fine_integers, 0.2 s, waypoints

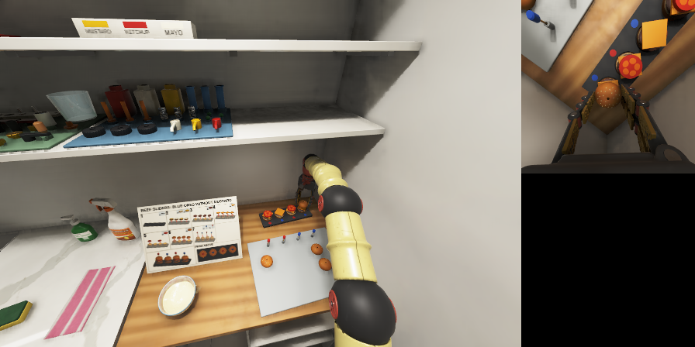R 808 -96 78, 0 0 -100, 59 81 0, 55. Base. Camera 70 187 807, 82 -3 -57, -4 -100 0
80837,-9639,7815,-9726,-29854,15,5497,0,0,0

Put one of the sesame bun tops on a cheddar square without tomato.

80871,-9527,7252,-9722,-29846,27,5157,-1,-6,-1
